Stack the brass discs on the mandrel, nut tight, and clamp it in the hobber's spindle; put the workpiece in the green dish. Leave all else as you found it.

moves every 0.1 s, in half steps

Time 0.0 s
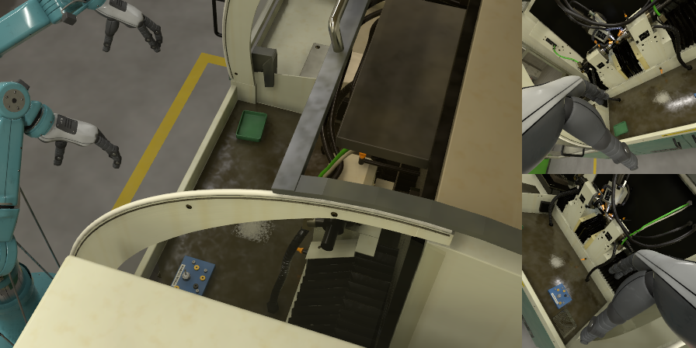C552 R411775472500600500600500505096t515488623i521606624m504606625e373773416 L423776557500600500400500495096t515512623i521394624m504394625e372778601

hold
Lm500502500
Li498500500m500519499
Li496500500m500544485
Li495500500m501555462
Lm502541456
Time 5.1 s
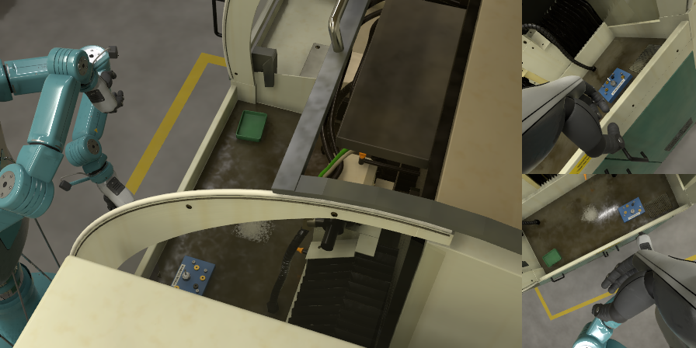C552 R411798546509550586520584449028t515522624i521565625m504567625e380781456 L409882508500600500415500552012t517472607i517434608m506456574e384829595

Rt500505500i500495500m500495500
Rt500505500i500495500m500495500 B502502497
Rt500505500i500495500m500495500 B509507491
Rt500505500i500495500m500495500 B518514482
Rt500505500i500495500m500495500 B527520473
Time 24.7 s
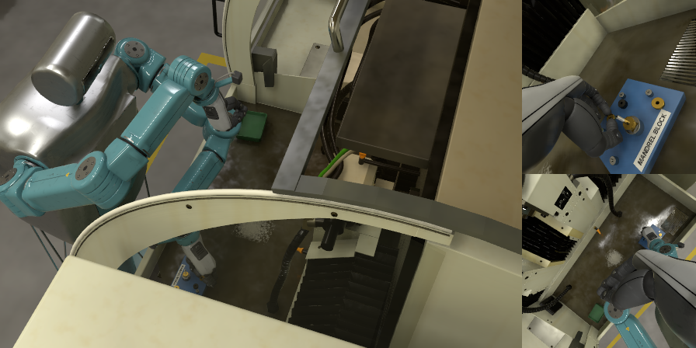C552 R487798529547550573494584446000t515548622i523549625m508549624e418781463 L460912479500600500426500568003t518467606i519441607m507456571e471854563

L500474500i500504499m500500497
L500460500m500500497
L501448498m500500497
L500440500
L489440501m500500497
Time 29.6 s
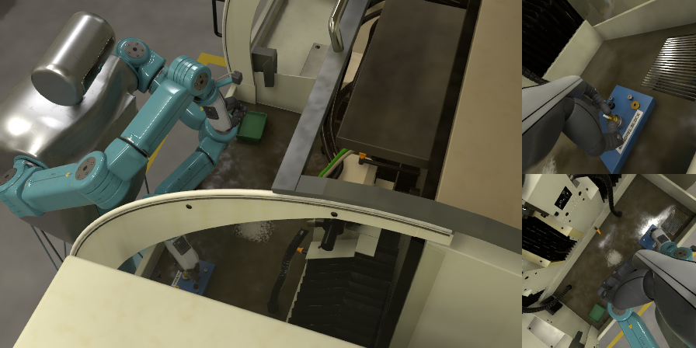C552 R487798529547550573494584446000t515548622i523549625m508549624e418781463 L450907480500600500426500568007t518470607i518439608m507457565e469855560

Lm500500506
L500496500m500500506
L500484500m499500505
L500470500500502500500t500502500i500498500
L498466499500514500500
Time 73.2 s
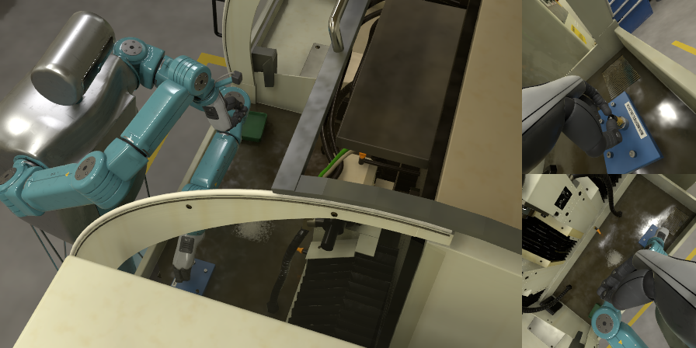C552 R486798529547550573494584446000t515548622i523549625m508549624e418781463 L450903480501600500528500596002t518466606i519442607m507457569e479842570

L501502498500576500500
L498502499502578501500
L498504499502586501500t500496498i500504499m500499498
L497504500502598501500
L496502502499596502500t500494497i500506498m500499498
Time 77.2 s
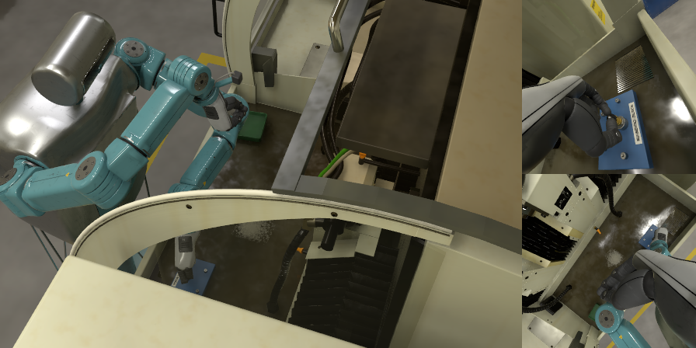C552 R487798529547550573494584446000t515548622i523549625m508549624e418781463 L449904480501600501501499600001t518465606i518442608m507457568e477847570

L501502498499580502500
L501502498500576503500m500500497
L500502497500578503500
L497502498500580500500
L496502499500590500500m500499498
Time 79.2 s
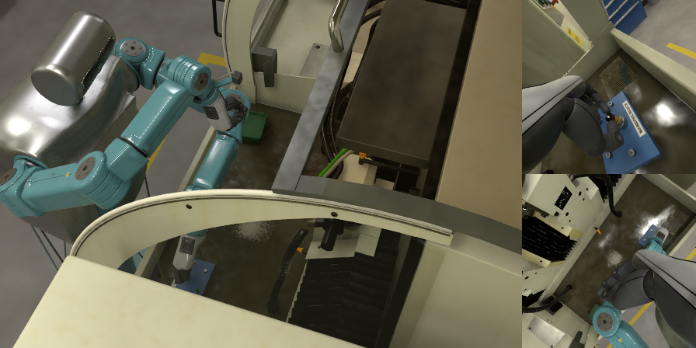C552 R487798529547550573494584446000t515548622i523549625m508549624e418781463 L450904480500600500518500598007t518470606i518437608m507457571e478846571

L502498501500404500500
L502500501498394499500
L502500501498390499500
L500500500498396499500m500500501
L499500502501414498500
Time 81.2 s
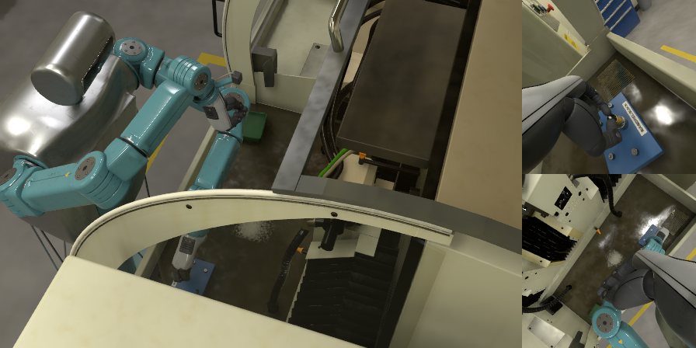C552 R486798529547550573494584446000t515548622i523549625m508549624e418781463 L450904480501600500539500592001t518466606i518442608m507457566e478843569

L498502499500578500500m500500497
L498504499502586501500
L497502500502598501500
L496502499500598503500m500499499
L496502499500580500500
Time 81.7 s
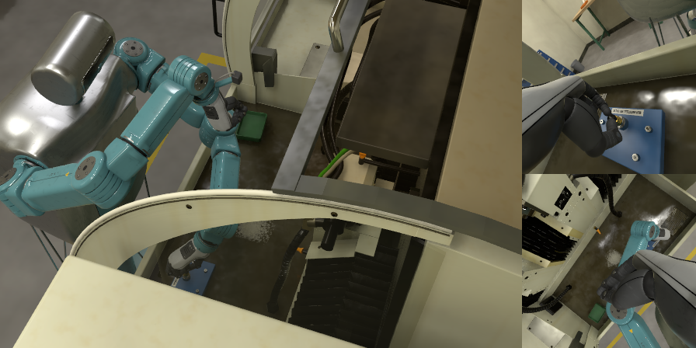C552 R487798529547550573494584446000t515548622i523549625m508549624e418781463 L449904479500600499594501535002t518466606i518442608m507456563e468846554

L497502500500552500500
L499502502501524498500
L499502502501508498500
hold
hold
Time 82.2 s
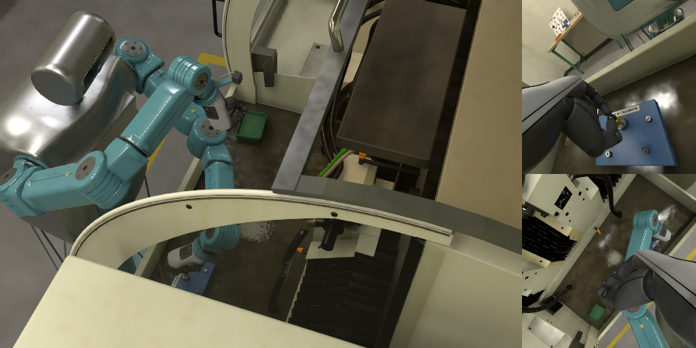C552 R487798529547550573494584446000t515548622i523549625m508549624e418781463 L449904479500600499599500511002t518466606i518442608m507456563e463845547

L500502500500498500500t500496498i501504498
L500502500500494500500t500499500i500501500
L502502501502474501500t500501500i500499500e523500526
L502502501502452501500t500502500i500498500
L503502502500424500500t500503501i499497500
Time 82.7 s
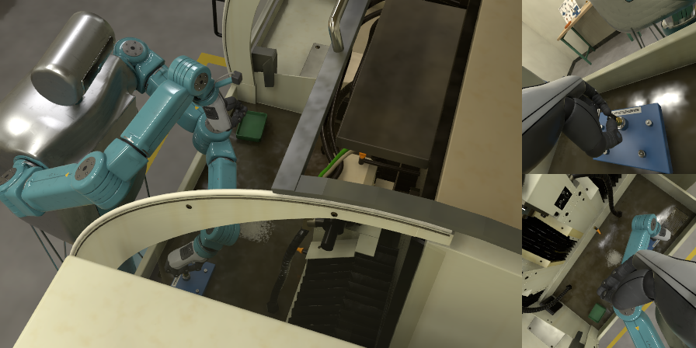C552 R486798529547550573494584446000t515548622i523549625m508549624e418781463 L449904479500600500596500529003t518467606i518441608m507456563e467845552

L503502500500402500500t500504501i499497500e557498586
L503498500500402500500t500503500
L502498501499414502500t500500499i500499500
L500498503497420500500i500498500m500501505e522488540
L499500504499422502500t500499500i500499500m500502507e509514530
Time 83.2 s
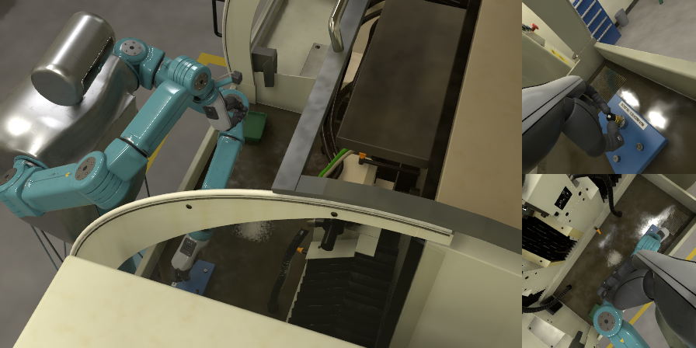C552 R486798529547550573494584446000t515548622i523549625m508549624e418781463 L450904480501600500544499590008t518470606i518438608m507456564e478842569

L499500502499420502500m500501507
L500500500500414500500m499499506
L503498500500404500500
L503498500498396499500m500499503
L502500501498390499500
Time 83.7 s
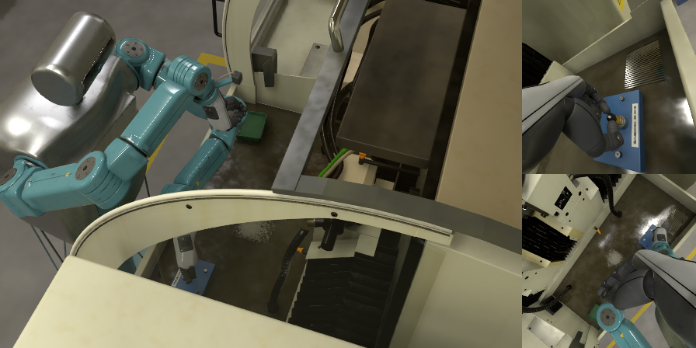C552 R487798529547550573494584446000t515548622i523549625m508549624e418781463 L450904480500600500463500593008t518469606i518437608m506456573e475851568

L500500503498396499500
L499500502501418498500
L499500502501444498500t500496500i501505500e466510458
L499500502501472498500t500495500
Li501505500
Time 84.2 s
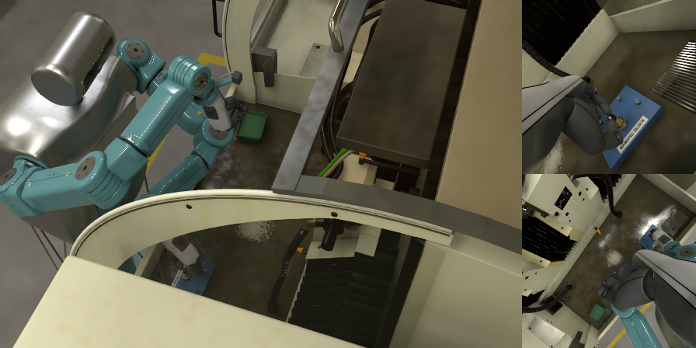C552 R486798529547550573494584446000t515548622i523549625m508549624e418781463 L450903480500600499415501552003t518467606i519441608m507456574e466857557

L502502501t500499500i500505500
L502502501501510498500t500501499i500503498
L501502498501532498500t500499498i500503497m500500498
L501502498502558501500m500500497
L501502498502584501500t500496499i501503499m500500497
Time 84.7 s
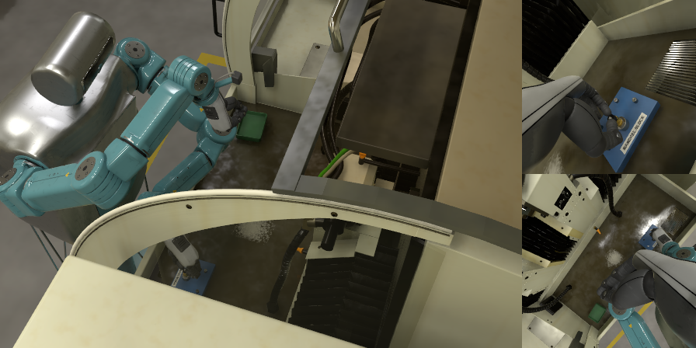C552 R486798529547550573494584446000t515548622i523549625m508549624e418781463 L450903480501600500428500570002t518467606i518442607m507456572e469856561

L501502498500602500500i501504499m500500497e548462558
L500502500500608500500m500500497
L498502499500604503500e532446528
L498504499500592503500
L500504500499582502500
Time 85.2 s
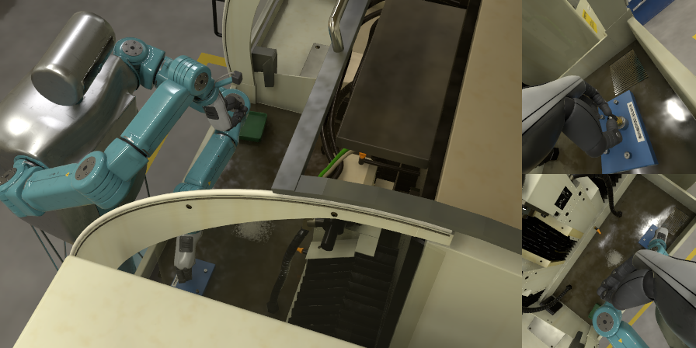C552 R487798529547550573494584446000t515548622i523549625m508549624e418781463 L450903480501600500512500599002t518466606i519442608m507456568e478844570

L500504500499578502500t500495498i501506498m500500498
L501504498502576501500
L498504499502578501500t500494497i501507497m500500497
L498504499500584500500
L497504500500598500500
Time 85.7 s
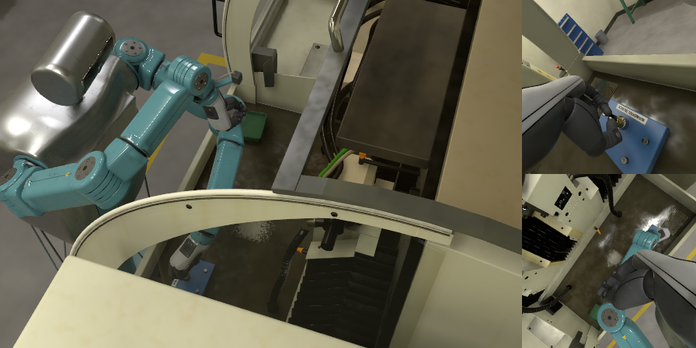C552 R486798529547550573494584446000t515548622i523549625m508549624e418781463 L450903479501600500575500566002t518466606i519442608m507456565e475845563

L496502502500598503500t500493497m500499498
L496502502500580503500
L497502500500554500500t500496498i500504498m500500499
Lt500499500i500501500m500501501
L500502500501496498500t500501500i500499500
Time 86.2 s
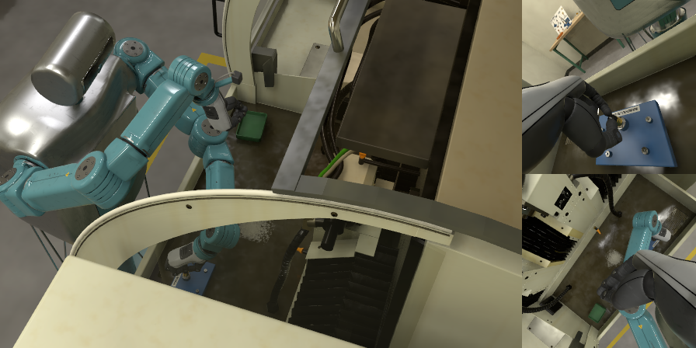C552 R486798529547550573494584446000t515548622i523549625m508549624e418781463 L449903479500600499599501512002t518466606i518442608m507456564e464845547

L502502501502468501500t500502500i500498500
L502504501502440501500t500503500i500497500
L503502500500414500500t500504500i500497500e557504580
L504500501500402500500t500501500
L503498502500408500500
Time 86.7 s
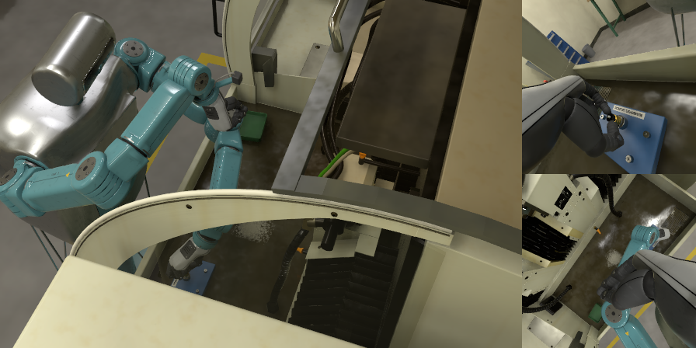C552 R487798529547550573494584446000t515548622i523549625m508549624e418781463 L450904479501600501575499566007t518470606i519439608m507456565e474846563

L500498503499416502500
L499500502499420502500e514502537
L499500502499420502500e502526527
L500500500500416500500i500499500m500500501
L502500501498408499500m500500505
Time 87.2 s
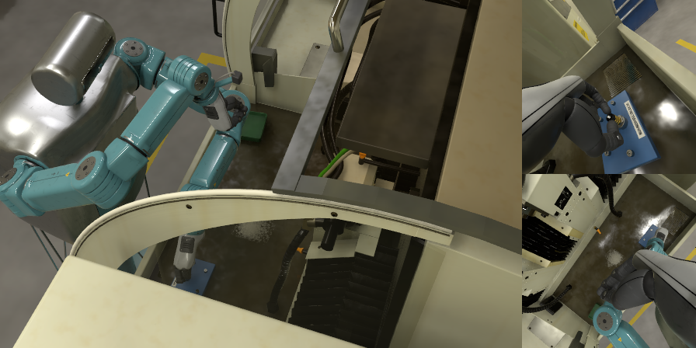C552 R487798530547550573494584446000t515548622i523549625m508549624e418781463 L450904480500600501509499600007t518469606i519438608m507456565e478847571

L502498501498398499500
L502498501498392499500m500500505
L500498500498390499500i499499499m500500504
L499500502501406498500m500500504e453526440
L499502502501430498500t500499500i500502500
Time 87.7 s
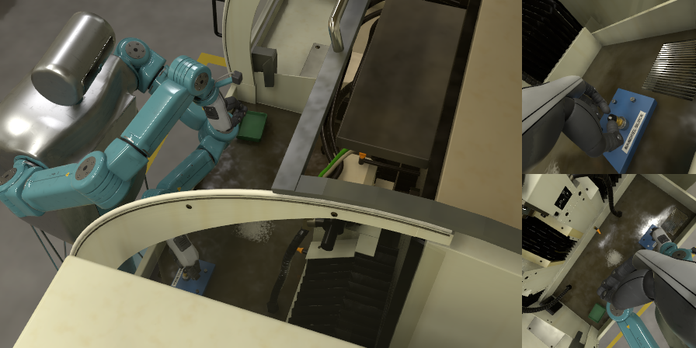C552 R486798529547550573494584446000t515548622i523549625m508549624e418781463 L450903480500600499425500567007t518469606i518437607m507456572e468858561

L502502501501460498500t500495500i500504500
Li501505500
Li501505500
Lt500503500i501505500
L498502499500518500500t500501499i500501499
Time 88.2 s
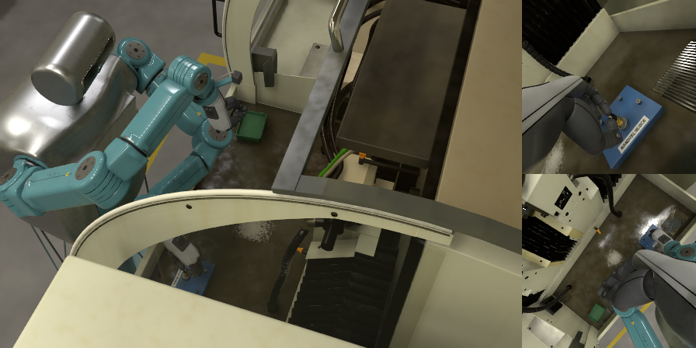C552 R486798529547550573494584446000t515548622i523549625m508549624e418781463 L450903480500600500415500552002t518467607i519442608m507456574e465859558

L498502499500542500500t500498498i500502498m500500498
L500502500500572500500i500500499m500500497e541476545
L501502498502596501500t500496499i500502499m500500497
L500502497502608501500m500500497
L498502499500608500500m500500497e536454538
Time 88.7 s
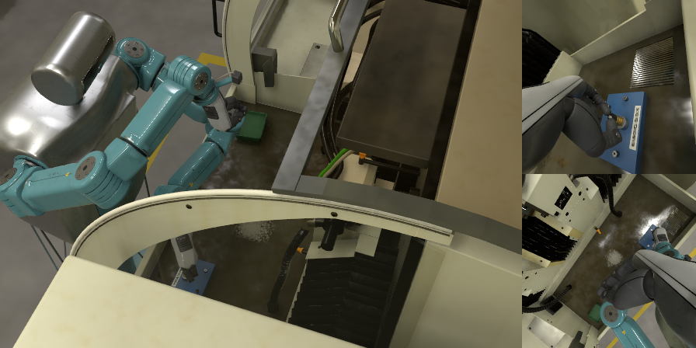C552 R487798530547550573494584446000t515548622i523549625m508549624e418781463 L450904480501600501468500595002t518466605i518442607m507456570e475852569

L498502499499598502500e529442518
L498502499500586503500
L501502498500578503500i501504499
L501502498499578502500t501497499m500500499
L498502499500578500500t501496498i501505498m500500498
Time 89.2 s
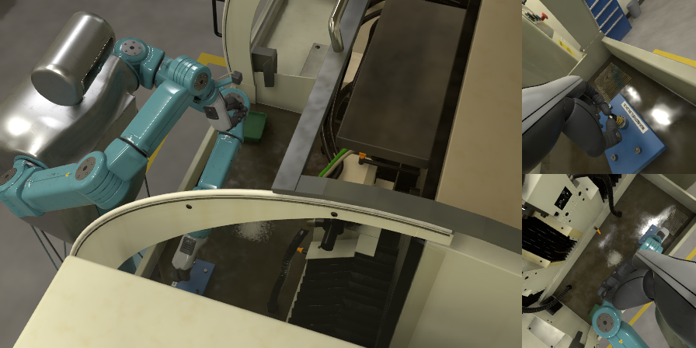C552 R486798529547550573494584446000t515548622i523549625m508549624e418781463 L450903479500600500546500589002t518466606i519442607m507456568e478843568

L497502500500582500500
L497502500502594501500t500494497i501507497m500499498
L496502499502602501500
L494502501499588502500t499493497m500499498
L496502502500564500500
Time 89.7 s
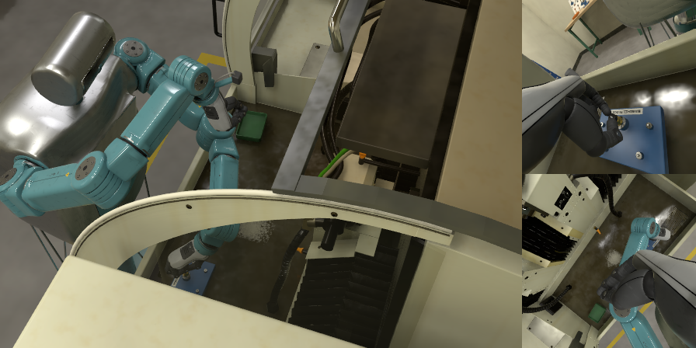C552 R486798529547550573494584446000t515548622i523549625m508549624e418781463 L449903479499600499596501527002t519466606i518442608m507455565e467846552

L498502503501536498500
hold
Lm500500499
hold
Lt500495498i501505498
Lt500498499i500502499
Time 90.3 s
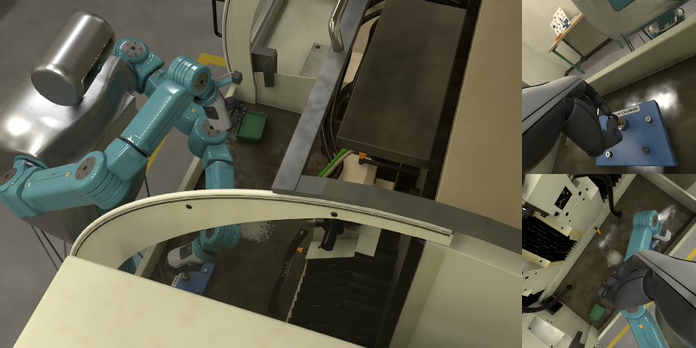C552 R487798529547550573494584446000t515548622i523549625m508549624e418781463 L449903479500600499599500511002t519466606i518442608m507455563e464845547

L500504500502494501500t500501500i500499500m500500501
L500504500502474501500t500502500e521502524
L502504501501452498500t500503500i500498500
L503502502501424498500t500503500i500497500
L504500501500404500500i499497500
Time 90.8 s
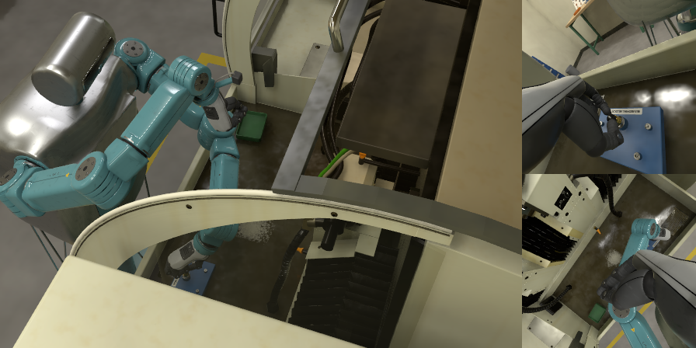C552 R487798529547550573494584446000t515548622i523549625m508549624e418781463 L449904479501600500590499544006t518469606i518440608m507455564e471846557

L503498502499404502500e546484574
L502498501499412502500
L499500502499418502500i500499500m500501502e522486537
L498502503499420502500t500500501m500501505e505526532
L499500502499418502500t499500501m500500506e489566527
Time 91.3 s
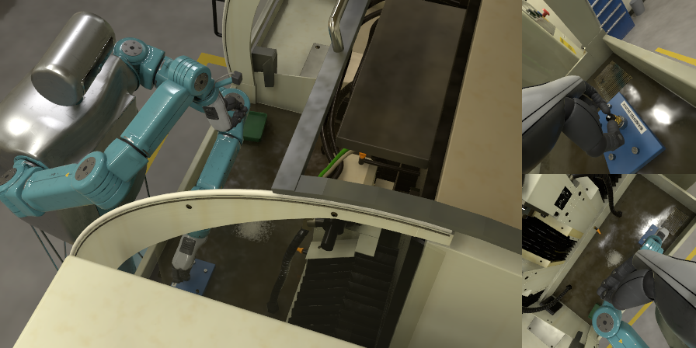C552 R487798529547550573494584446000t515548622i523549625m508549624e418781463 L449904480500600500530499595008t518469606i518437608m507456566e478845570

L502498501500410500500m499500506e473580512
L504500501500398497500m499500505
L503498500498400499500m500500502
L500498500498418499500m500500502
L502500501501446498500t500495500i500505500
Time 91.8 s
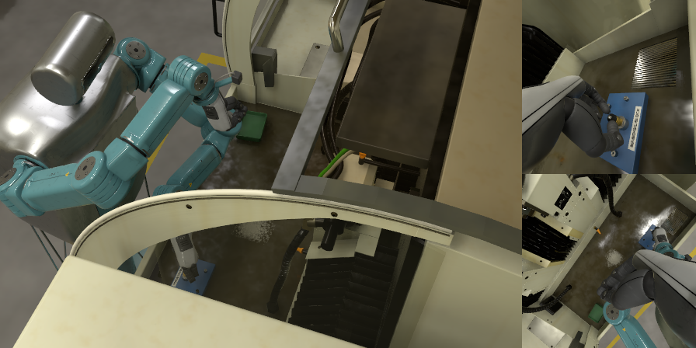C552 R486798529547550573494584446000t515548622i523549625m508549624e418781463 L450903480500600499450501586008t518469606i518437608m506456573e470860568

L502502501501474498500
Li501505500
Lt500501500i501505500
L500502500501510498500t500500498i500503498
L500502500500524500500t500498498m500500498
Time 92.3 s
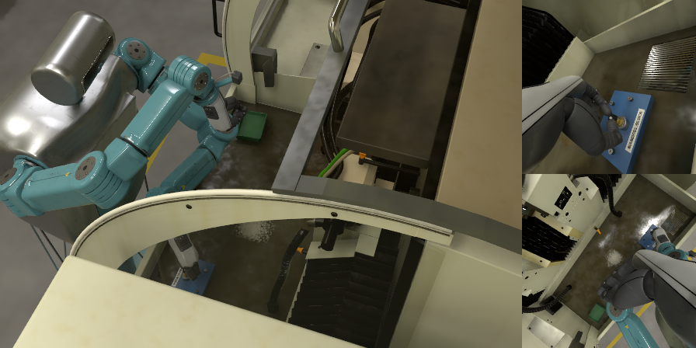C552 R486798529547550573494584446000t515548622i523549625m508549624e418781463 L450904480501600500442501581003t518467607i519443608m506456574e469861566

L500502500502544501500t500495498i500503498m500500497
L501502498500564500500t500496499m500500497e530472526
L500502497500576500500m500500498
L500502497500580500500m500500498
L500502497502580501500
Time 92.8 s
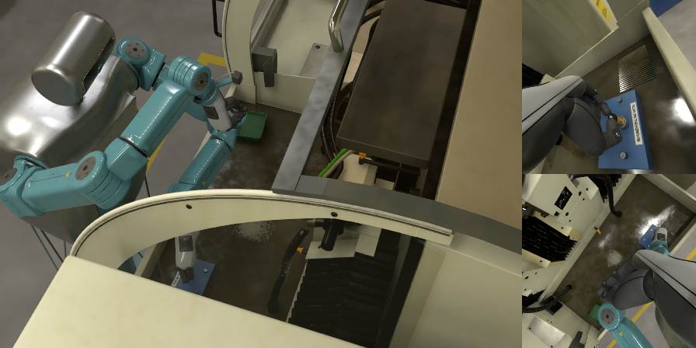C552 R487798529547550573494584446000t515548622i523549625m508549624e418781463 L450904480501600500489500599002t518466606i518442608m506456570e475854572

L498502499500580503500
L497502500499580502500
L497504500500580500500
L497504500502582501500
L497504500502582501500t500497499i501505498m500500499
